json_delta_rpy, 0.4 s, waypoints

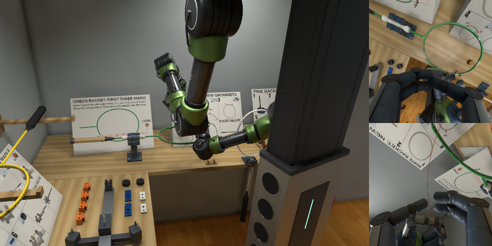R 516 37 1026, 100 3 2, -1 69 -72, 10, tips 0 -13 130, 12 14 130, -12 13 131. L 530 97 1064, 5 8 -100, 2 -100 -8, 0, tips 0 4 128, 12 -3 129, -12 -3 130. Base. Camera -555 660 1561, 79 -45 -42, -49 -87 3

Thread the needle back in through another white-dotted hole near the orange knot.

{"right": {"position": {"x": -0.1, "y": 0.0, "z": 0.0}, "grip": 0.00, "thumb": {"thumb_x": 0.0, "thumb_y": 8.0, "thumb_z": 0.0}, "index": {"index_x": 0.0, "index_y": -7.8, "index_z": 0.0}, "middle": {"middle_x": 0.0, "middle_y": -7.8, "middle_z": 0.0}}, "left": {"thumb": {"thumb_x": 0.0, "thumb_y": -3.4, "thumb_z": -2.3}, "index": {"index_x": 0.0, "index_y": 2.7, "index_z": -1.5}, "middle": {"middle_x": 0.0, "middle_y": 3.4, "middle_z": -1.6}}, "base": {"forward": -0.1, "left": 0.0, "turn_left": 0.0}}
